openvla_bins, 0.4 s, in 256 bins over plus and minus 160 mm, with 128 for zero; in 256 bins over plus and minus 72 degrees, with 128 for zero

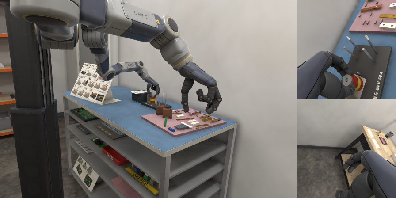R 145 27 602, -3 97 24, 100 3 0, 49, tips 15 14 125, 24 79 126, 6 78 125, -10 40 66, -21 40 60. L 32 -29 1519, -3 97 25, -100 -4 2, 21, tips 17 -29 124, 24 -64 125, 6 -68 126, -10 -41 57, -22 -41 51. Base. Camera 428, 4 -97 -25

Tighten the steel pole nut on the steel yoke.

128 128 128 128 128 128 131 128 128 128 128 128 128 128 128 128 128 128 128 128 128 128 129 127 127 131 56 109 95 127 134 128 128 122 128 129 124 128 128 128 131 128 128 130 128 128 128
